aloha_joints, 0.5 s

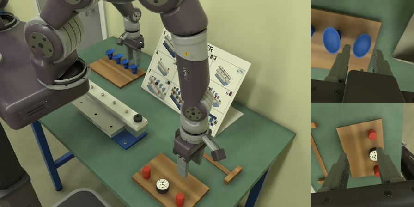R joints 64 36 36 97 1 11 -155, 211 -495 173, 0 0 -100, -100 0 0, 50. L joints -9 73 23 47 0 37 9, 550 109 87, -1 0 -100, 0 -100 0, 43. Torso joints 939. Base. Camera -219 -786 838, 54 53 -65, 70 -71 0
[-0.161, 1.271, 0.404, 0.825, 0.001, 0.648, 0.160, 0.46, 1.119, 0.627, 0.628, 1.701, 0.013, 0.184, -2.706, 0.53, 0.939, 0.000, 0.000, 0.000]

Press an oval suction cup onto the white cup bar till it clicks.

[-0.162, 1.303, 0.393, 0.801, -0.003, 0.646, 0.122, 0.46, 1.117, 0.628, 0.628, 1.700, 0.010, 0.185, -2.702, 0.53, 0.939, 0.000, 0.000, 0.000]
